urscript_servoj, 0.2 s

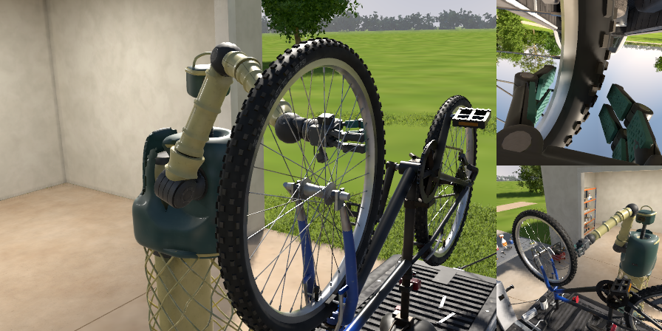R joints 162 -12 -25 104 147 -38 -121, 888 -340 764, 100 -1 0, 1 98 21, 70. Torso joints 755. Camera 1440 -1569 1037, -59 77 -25, 80 60 -2
servoj([2.8231, -0.2181, -0.4349, 1.8238, 2.5676, -0.6627, -2.1109])
rq_move(96)
set_torso([0.755])

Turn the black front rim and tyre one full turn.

servoj([2.8235, -0.2088, -0.4337, 1.8225, 2.5550, -0.6691, -2.1086])
